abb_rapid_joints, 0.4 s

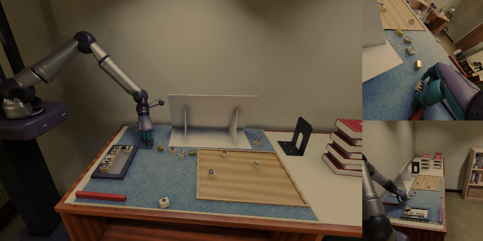R joints -41 59 -27 86 -22 41 109, 589 96 33, 0 0 -100, 41 -91 0, 24, tips 15 20 124, 15 74 126, 7 43 74, -10 40 66, -21 39 60. Torso joints 721. Base. Camera 825 -684 544, -9 89 -44, 100 10 -1
MoveAbsJ [-40.8,59.2,-27.3,86.3,-21.6,40.9,108.6], vmax, fine, tool0;
g_MoveTo 23.5;
Set_thumb [14.8,19.9,124.3];
Set_index [14.7,73.5,125.6];
Set_middle [6.7,43.4,74.1];
Set_ring [-9.9,40.4,66.0];
Set_little [-21.1,38.7,60.0];
Set_torso [721.4];
Set_base [0.0,0.0,0.0];

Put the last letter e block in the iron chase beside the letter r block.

MoveAbsJ [-40.9,59.3,-27.3,86.3,-21.6,40.8,108.7], vmax, fine, tool0;
g_MoveTo 12.3;
Set_thumb [14.9,26.8,124.3];
Set_index [14.8,63.4,125.6];
Set_middle [6.7,43.5,74.2];
Set_ring [-9.9,40.5,65.9];
Set_little [-20.8,38.6,60.1];
Set_base [0.0,-0.1,0.0];
